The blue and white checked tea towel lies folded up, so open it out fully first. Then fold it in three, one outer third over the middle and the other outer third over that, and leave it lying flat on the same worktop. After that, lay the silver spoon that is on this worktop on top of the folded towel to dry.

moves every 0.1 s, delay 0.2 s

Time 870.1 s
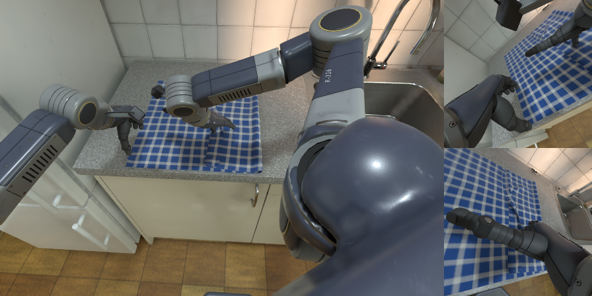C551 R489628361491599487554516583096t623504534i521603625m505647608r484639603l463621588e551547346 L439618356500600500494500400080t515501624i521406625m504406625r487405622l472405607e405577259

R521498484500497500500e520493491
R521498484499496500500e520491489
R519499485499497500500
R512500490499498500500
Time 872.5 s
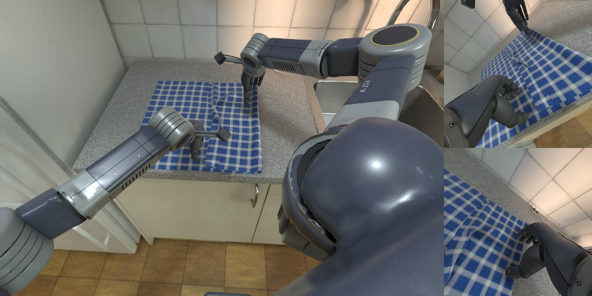C551 R523627417500600496512504599071t515503625i521589625m504589625r488590622l473591608e571550337 L482631355500600501491501400044t515482624i521423626m504424625r488423622l472421609e425582270

R501502521502497500500e488510507 L519506498
R501501519502497499500 L517505498
R501501511 L510503498
R500501502501500500500
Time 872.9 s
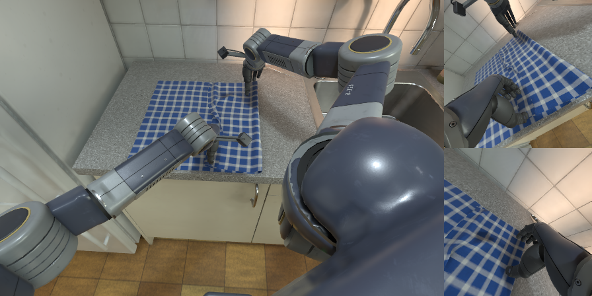C551 R525628432500600499507501600070t515505625i521589625m504590625r488590622l473591608e565556341 L494634355500600501491501400044t515482624i521423626m504424625r488423622l472421609e433582273

R499500498
hold
L500501499
hold
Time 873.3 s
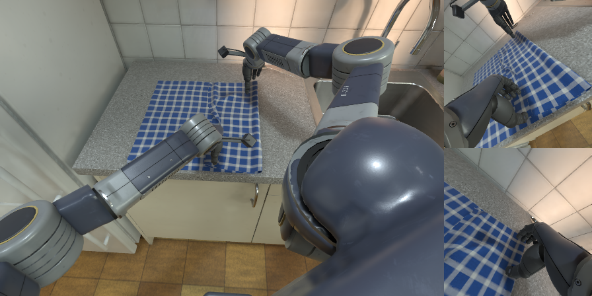C551 R524628434500600500506500600070t515504625i521589625m504590625r488590622l473591608e564557342 L496635355500600502491502400044t515482624i521423626m504424625r488423622l472421609e435582274

L500503499
L500506500500501500500
L500509501
L500510501500501500500
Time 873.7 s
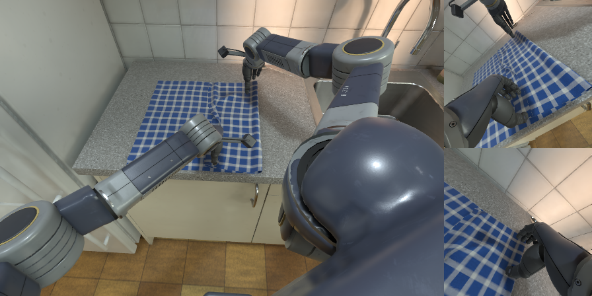C551 R524628434500600500506500600070t515504625i521589625m504590625r488590622l473591608e563557342 L496635355500600502491502400044t515482624i521423626m504424625r488423622l472421609e436583273

L501508500
hold
hold
Li500500499
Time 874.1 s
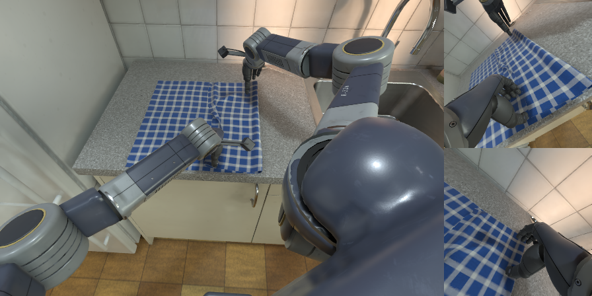C551 R524628434500600500506500600070t515504625i521589625m504590625r488590622l473591608e564557342 L496639356500600501489501401044t515483624i521424626m504424625r488423622l472421609e437584273

hold
Lt500495500i500506500m500505500r500505500l500506500
Li500504500
Li500504500r500505500l500506500
Lt500496500i500505500m500504500r500505500l500505500
R500500499 Lt500496500m500504500r500505500l500505500
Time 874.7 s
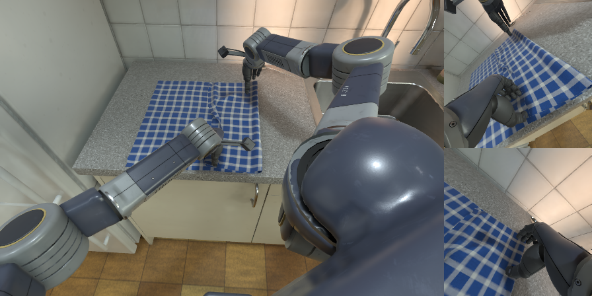C551 R524628434500600500506500600070t515504625i521589625m504590625r488590622l473591608e564557342 L496639356500600501489501401037t515480624i521428625m504428625r488427622l472426609e437584273

Lt500496500i500505500m500504500r500505500l500505500
Lt500495500i500506500m500504500r500505500l500505500
Lt500495500m500504500r500505500l500505500
Lt500495500i500505500m500504500r500505500l500505500
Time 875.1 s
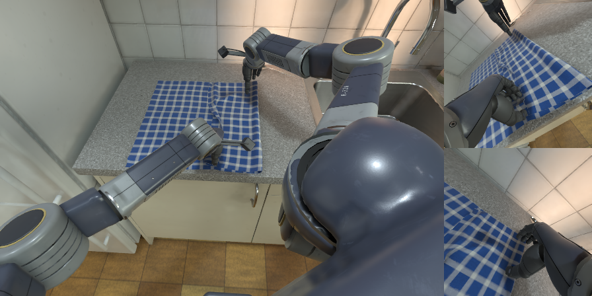C551 R524628434500600500506500600070t515504625i521589625m504590625r488590622l473591608e563557342 L496639356500600501489501401029t515476625i521433625m504433625r488433622l472432609e437584273

Lt500494500i500506500m500504500r500505500l500505500
Lt500494500i500506500m500504500r500505500l500505500
Lt500494500i500506500m500505501r500505500l500505500
Lt501494499i500506499m500505500r500505500l500505500
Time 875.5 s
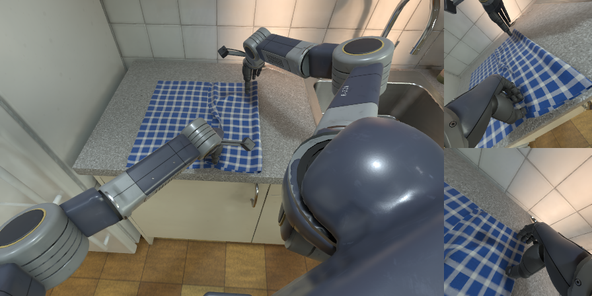C551 R524628434500600500506500600070t515504625i521589625m504590625r488590622l473591608e563557342 L496639356500600501489501401018t515471625i521439626m504438625r488439622l472438609e437584273

Lt501493500i500506500m500505500r500505500l501505500
Lt500493500i500506500m500506500r500506500l501505500
Li500506500m500505500r500506500l500505500
Lt500492499i500507498m500506499r500506500l500505500
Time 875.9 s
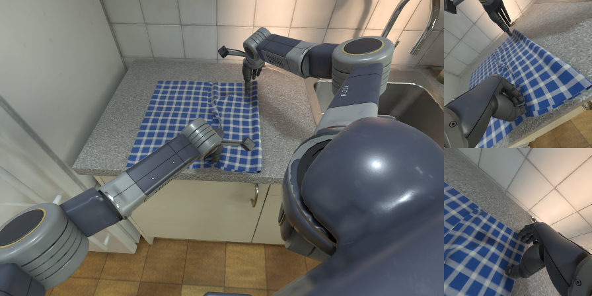C551 R524628434500600500506500600070t515504625i521589625m504590625r488590622l473591608e563557342 L496639356500600501489501401006t515465625i521446626m504443625r487445622l472444609e437584273

Lt500491499m500506499r500506499l500505500
Lt500494499i500503499m500506499
Lm500504499
Lt502480493i499509496m501505497
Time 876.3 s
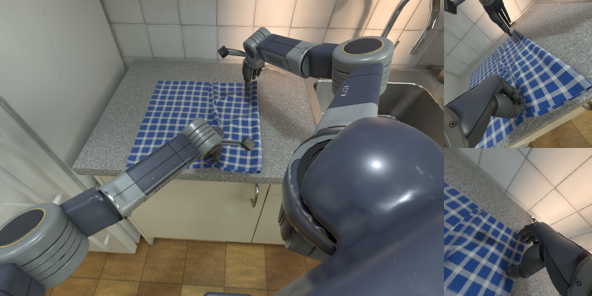C551 R524628434500600500506500600070t515504625i521589625m504590625r488590622l473591608e563557342 L496639356500600501489501401001t514465626i521450625m504448626r487451622l472450609e437584273

Lt504467486i498516493m501508495
Lt506458479i497521490m501510494
hold
Lt505459479
hold
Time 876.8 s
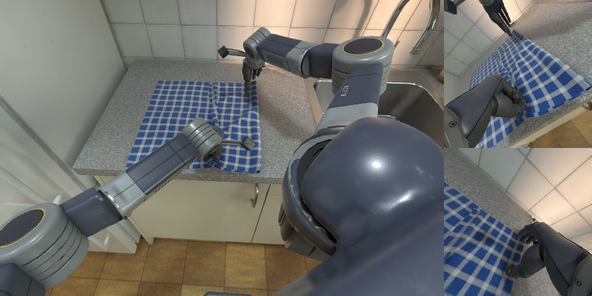C551 R524628434500600500506500600070t515504625i521589625m504590625r488590622l473591608e563557342 L496639356500600501489501401000t515463626i522451625m504449625r487453621l472451609e437584273

Lm501510495
hold
hold
hold
hold
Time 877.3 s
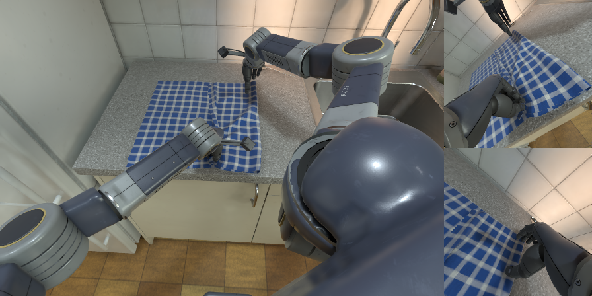C551 R524628434500600500506500600070t515504625i521589625m504590625r488590622l473591608e563557342 L496639356500600501489501401000t514461625i522451625m503450625r487453621l472451609e437584273

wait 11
L496495499e496494501
L494489499
L493486499
L494487499
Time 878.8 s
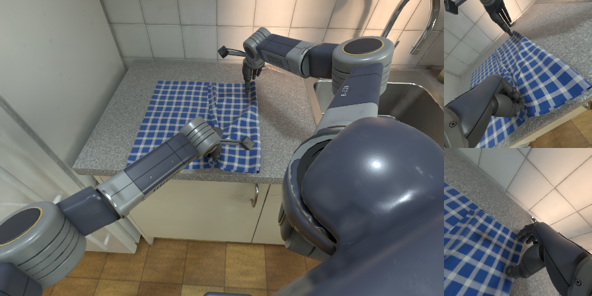C551 R524628434500600500506500600070t515504625i521589625m504590625r488590622l473591608e563557342 L496638356500600501489501401000t514461625i522450625m503450625r487453621l472452609e436583273

L496491499
hold
hold
hold
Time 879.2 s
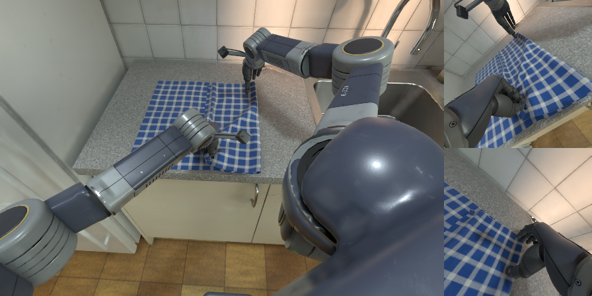C551 R524628434500600500506500600070t515504625i521589625m504590625r488590622l473591608e563557342 L493633356500600501489501401000t514461625i522450625m503450625r487453621l472452609e434581273

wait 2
L498499499503497494500
L496498500505493488500
L494497500505491485500
L495497499505491485500
L496497499505491485500
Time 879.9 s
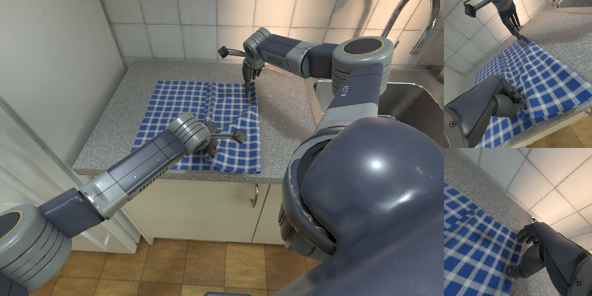C551 R524628434500600500506500600070t515504625i521589625m504590625r488590622l473591608e563557342 L493632356509599505495506400000t514461625i522450625m503450625r487453621l472452609e430584271

L496498499505491485500e488514488
L496498499505491486500
L496498499505491486500
L496499500505491485500
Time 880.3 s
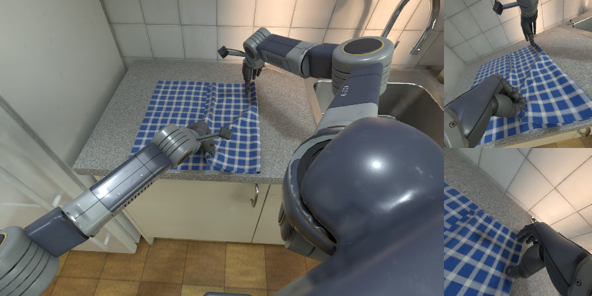C551 R524628434500600500506500600070t515504625i521589625m504590625r488590622l473591608e563557342 L492631357527595514509512401000t514461625i522450625m503450625r487453621l472452609e424590266

L496500500503492484500
L496500499501494484500
L495501500499495484500
L496501500498496483500
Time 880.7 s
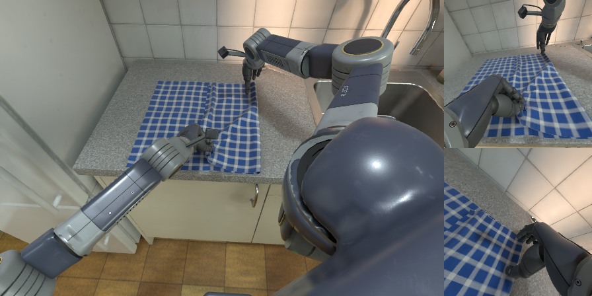C551 R524628434500600500506500600070t515504625i521589625m504590625r488590622l473591608e563557342 L491630358548584526527514405000t513460625i522450625m503450625r487453621l472452609e422599260

L496501500498496482500e496509491
L496502499498496483500
L496502500498496483500
L496502500498496483500
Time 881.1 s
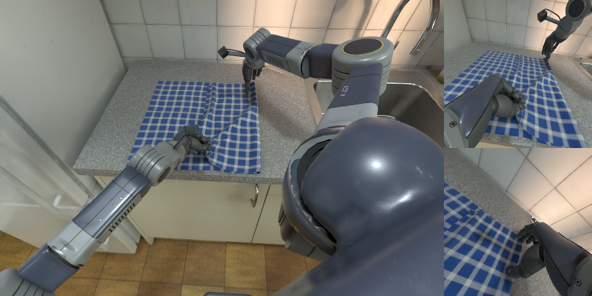C551 R524628434500600500506500600070t515504625i521589625m504590625r488590622l473591608e563557342 L490629358566570528536504407000t513460625i522450625m503450625r487453621l472452609e420604255

L497502499498496483500
L497502499498496483500
L497502500499496484500
L498502499499497490500
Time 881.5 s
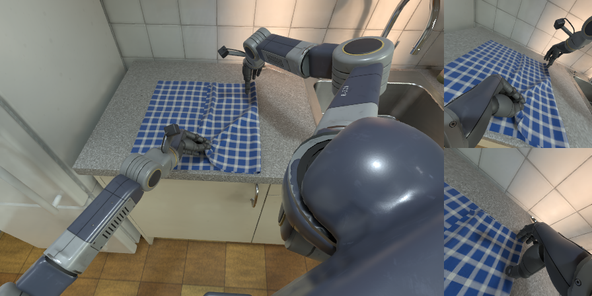C551 R525628434500600500506500600070t515504625i521589625m504590625r488590622l473591608e564557342 L489629359580552530540490409000t513460625i522450625m503450625r487453621l472452609e420608251

hold
hold
hold
hold
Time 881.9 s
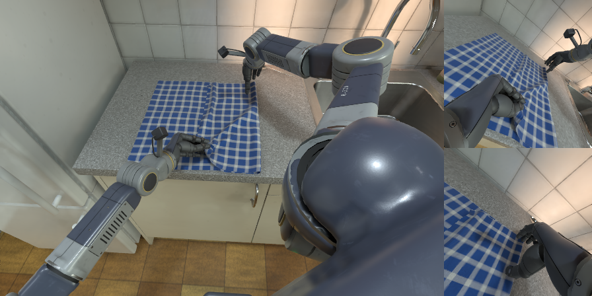C551 R525628434500600500506500600070t515504625i521589625m504590625r488590622l473591608e564557342 L488629359586540533542482411000t513460625i522450625m503450625r487453621l472452609e421611248

L496502498500500499500
L491504497
L489505496499499499500e493499495
L490505495498499498500
L494503497
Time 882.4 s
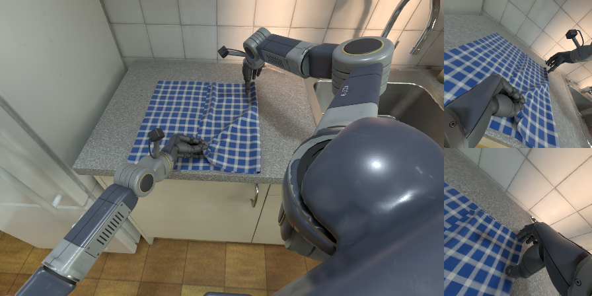C551 R524628434500600500506500600070t515504625i521589625m504590625r488590622l473591608e563557342 L486630359586539533542482411000t513460625i522450625m503450625r487453621l472452609e420611248

hold
hold
hold
L500500498t506466483i497518491m502507495r500498501l499498500
Lt504485493i498503497m501497498r499489501l498491501
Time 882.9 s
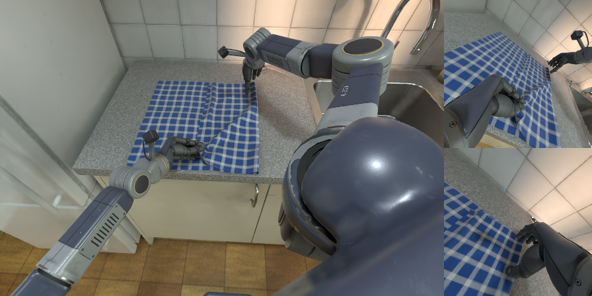C551 R525628434500600500506500600070t515504625i521589625m504590625r488590622l473591608e564557342 L483631358587538533542479412000t513460625i522450625m503450625r487453621l472452609e418611246

Lt502508499i499488501m501490499r500484501l499481501
Lt502517500i500482500m500487500r500483500l501479500
Lt503520500i500482499m501484500r501490499l502486499
Lt501513501i500489499m500489501r500491499l501493499
Lt500504500i500497499m500495500r500495500
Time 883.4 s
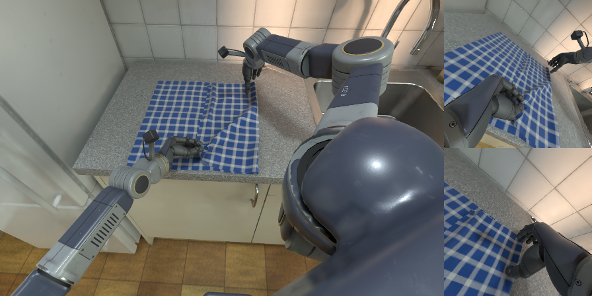C551 R525628434500600500506500600070t515504625i521589625m504590625r488590622l473591608e564557342 L483631358586538533542479412009t514464624i521440626m504441624r487439622l471435610e418611246

Li500500501l500499500
hold
Lt500499500
hold
hold
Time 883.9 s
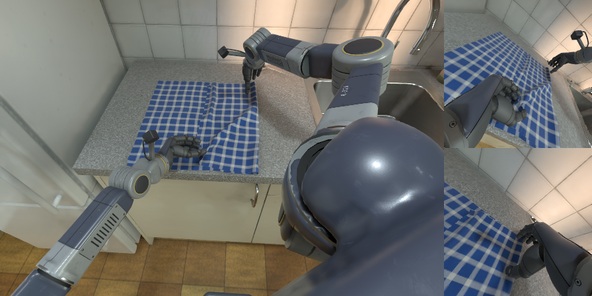C551 R525628434500600500506500600070t515504625i521589625m504590625r488590622l473591608e564557342 L483631358587538533542479412031t515476624i521430626m504431625r487431622l472428609e418611246

L492498499
L479493500
L475489500501501503500
L482489500501503508500
L491490500502504512500
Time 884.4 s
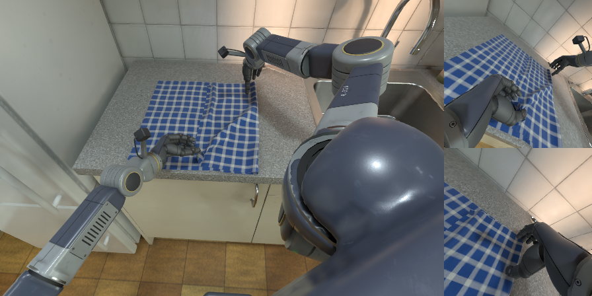C551 R524628434500600500506500600070t515504625i521589625m504590625r488590622l473591608e563557342 L478629359586538533543480412030t515476624i521430626m504431625r487431622l472428609e416610246

L497491500502505515500
L499491499502506517500e492481511
L500490499502506517500e492480512
L501491499502506517500
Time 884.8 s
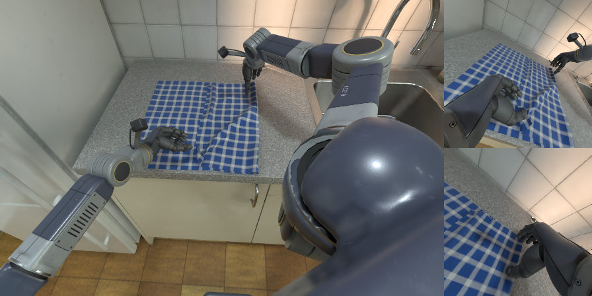C551 R525628434500600500506500600070t515504625i521589625m504590625r488590622l473591608e563557342 L474625359579554528539490409030t515476624i521430626m504431625r487431622l472428609e412605248

L502491499502506517500
L502490499503505517500
L502490499503505517500
L502491499502506517500
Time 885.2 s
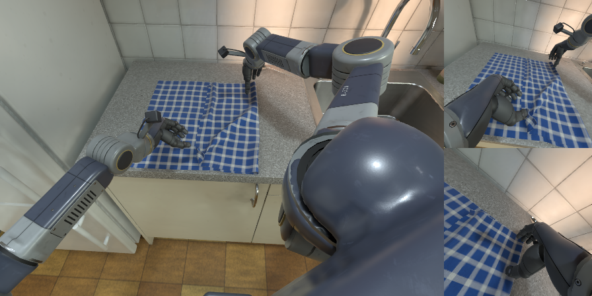C551 R525628434500600500506500600070t515504625i521589625m504590625r488590622l473591608e564557342 L474622359565572524532502405030t515476624i521430626m504431625r487431622l472428609e410596253

L502492499502506517500
L502493499501504512500
L501497498501502506500
L500500498
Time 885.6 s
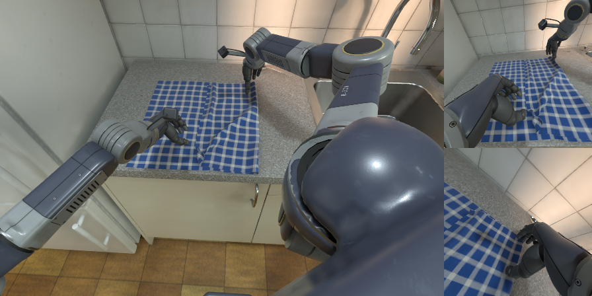C551 R525628434500600500506500600070t515504625i521589625m504590625r488590622l473591608e564557342 L474618359547585522522513403030t515476624i521430626m504431625r487431622l472428609e409589258

hold
hold
L502502498502507502500t500505500i500495499m500495500r500495500l500495500e497494501
L505503497503515506500
L505503497504517507500
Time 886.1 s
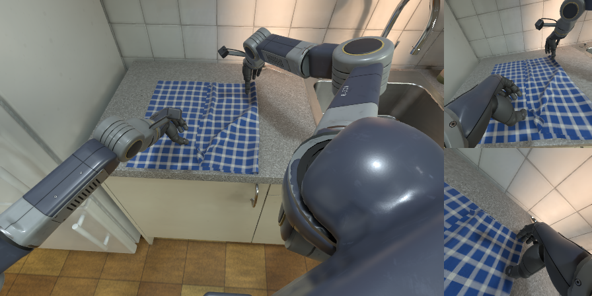C551 R525628434500600500506500600070t515504625i521589625m504590625r488590622l473591608e564557342 L474618359545587522521514403030t515476624i521430626m504431625r487431622l472428609e410588259

L505504497505517507500i500499500r500498500
L505504496505517507500
L505503496504517507500
L506503497504517507500
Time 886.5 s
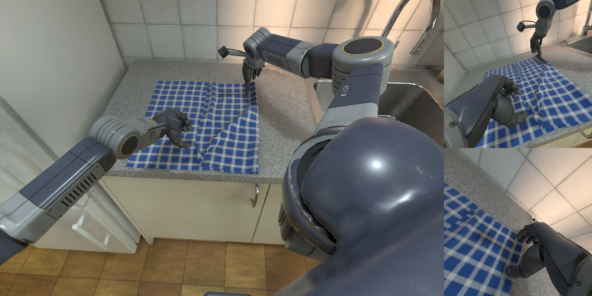C551 R525628434500600500506500600070t515504625i521589625m504590625r488590622l473591608e564557342 L476619358542589517499519402040t515480624i521426625m504426625r487426622l472423609e409585259

L506504497505518507500
L505504496505518507500
L505504496505517508500
L505504496505517508500
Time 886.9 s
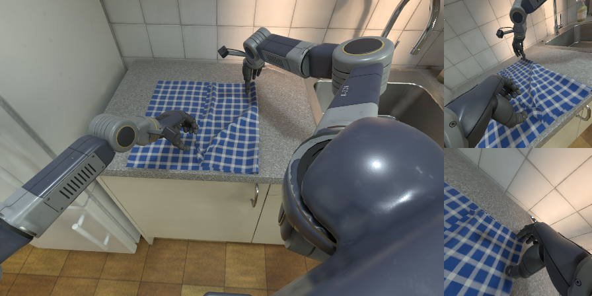C551 R525628434500600500506500600070t515504625i521589625m504590625r488590622l473591608e564557342 L478621357535593512468524408040t515481624i521426625m504426625r487425622l472423609e410585260

L505505496504517507500
L505505497504517507500e509498506
L504505497505517507500e509496507
L504504497505518507500
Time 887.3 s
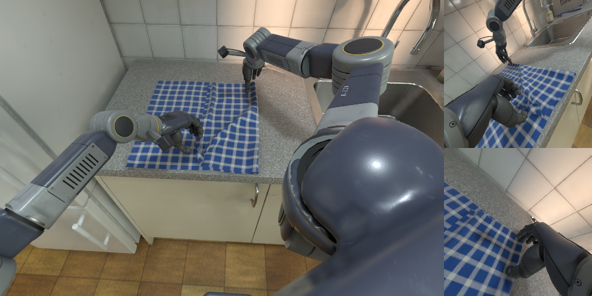C551 R525628434500600500506500600070t515504625i521589625m504590625r488590622l473591608e564557342 L480623356527596511443525422040t515481624i521426625m504426625r487425622l472423609e414586262

L504505497505517507500
L505510496504515506500
L506514496502513504500
L505517496501510502500
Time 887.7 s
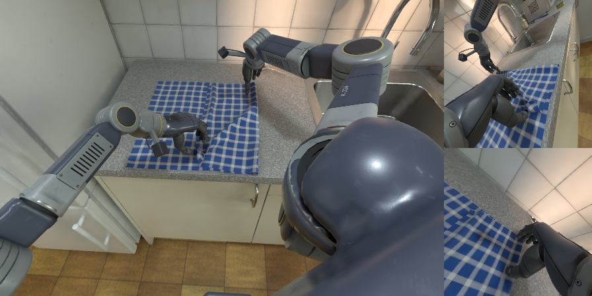C551 R525628434500600500506500600070t515504625i521589625m504590625r488590622l473591608e564558342 L482625355520597511423523441040t515481624i521426625m504426625r487425622l472423609e418585266

L504518497500507500500
L503519497500506500500
L503517498500506500500
L502510498
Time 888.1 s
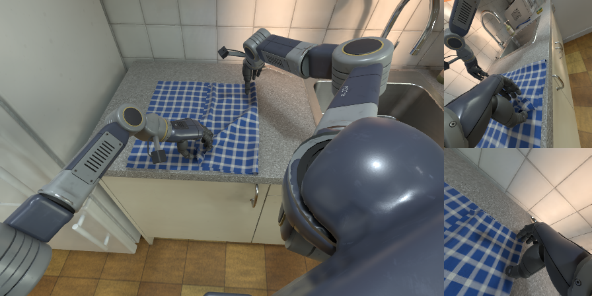C551 R524628434500600500506500600070t515504625i521589625m504590625r488590622l473591608e563558342 L484632354518598510413521455040t515481624i521426625m504426625r487425622l472423609e424587268

hold
hold
Lt500496500i500503500m500503500r500505500l500504500
Lt500495500i500504500m500504500l500505500
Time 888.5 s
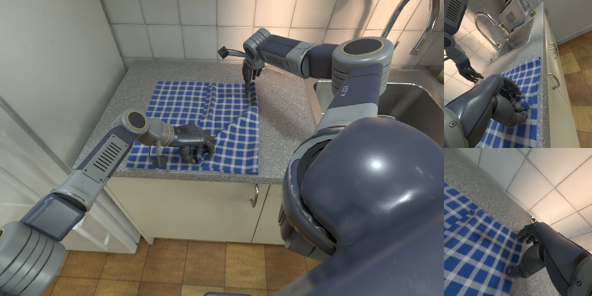C551 R524628434500600500506500600070t515504625i521589625m504590625r488590622l473591608e563558342 L485637353519598509411521459040t515481624i521426625m504426625r487425622l472423609e427589268

Lt500495500i500504500r500505500l500505500
Lt500496500i500504500m500504500r500505500l500505500
Lt500496500i500504500m500504500r500505500l500505500
Li500504500m500504500r500505500l500505500
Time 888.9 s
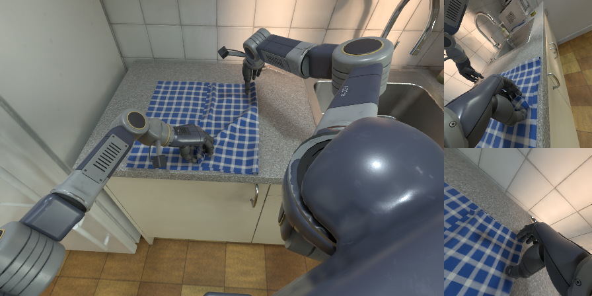C551 R524628434500600500506500600070t515504625i521589625m504590625r488590622l473591608e563558342 L485637354519598509411521459031t515476624i521430625m504429625r487430622l472428609e427589268

Lt500496500i500504500m500504500r500506500l500505500
Lt500496500i500504500m500504500r500505500l500505500
Lt500496500i500504500m500504500r500506500l500506500
Lt500496500i500504500m500504500r500506500l501506500
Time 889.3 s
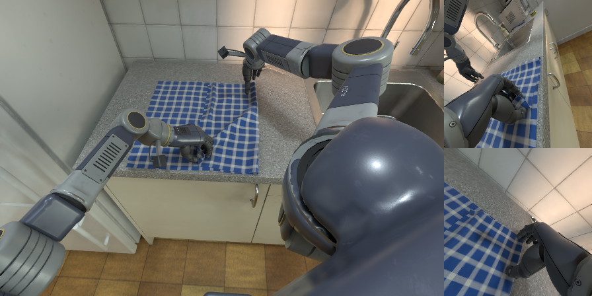C551 R524628434500600500506500600070t515504625i521589625m504590625r488590622l473591608e564558342 L485637354519598509411521459022t515472624i521435625m504434625r487437622l472435609e427589268

Lt500496500i500504500m500504500r500506500l501506500
Lt500496500i500504500m500504500r500506500l500506500
Lt500496500i500504500m500504500r500506500l500505500
Lt500496500i500504500m500504500r500506500l500506500
